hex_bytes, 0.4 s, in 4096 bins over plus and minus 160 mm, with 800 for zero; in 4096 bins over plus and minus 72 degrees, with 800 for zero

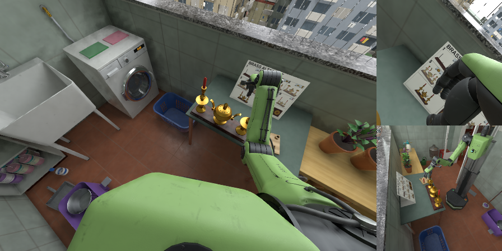R 334 519 496, 9 99 9, 28 -11 95, 34, tips 15 22 125, 24 71 126, 7 71 126, -10 41 66. Base. Camera 888, 0 88 47, 100 0 0

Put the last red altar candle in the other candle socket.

8048017FD800800800A5780080080080080080080080080080080080080480073A
